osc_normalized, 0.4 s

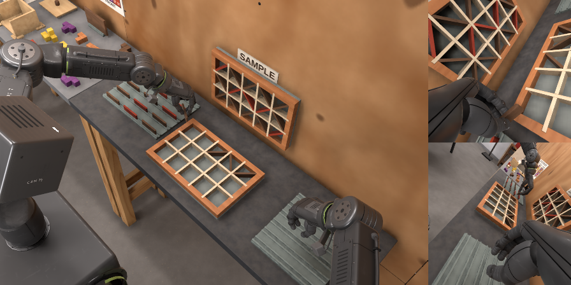R 500 -252 130, 0 0 -100, 17 99 0, 14, tips 13 26 104, 20 53 105, 5 53 105, -9 33 55, -17 33 50. L 596 247 71, 1 -6 -100, -87 50 -4, 1, tips 12 -33 105, 20 -46 105, 4 -47 105, -8 -36 47, -18 -35 43. Base. Camera 41 -435 995, 45 45 -78, 71 -70 0

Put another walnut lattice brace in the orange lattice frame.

[0.000, -0.003, 0.000, 0.000, 0.000, 0.000, 0.65, 0.000, 0.000, 0.000, 0.000, 0.000, 0.000, 0.000, 0.000, 0.000, 0.000, 0.000, 0.000, 0.000, 0.000, 0.000, -0.058, -0.437, -0.074, -0.027, 0.001, -0.251, 1.00, 0.000, 0.000, 0.000, 0.000, 0.000, 0.000, 0.000, 0.000, 0.000, 0.000, 0.000, 0.000, 0.000, 0.000, 0.000, 0.000, 0.000, 0.000]
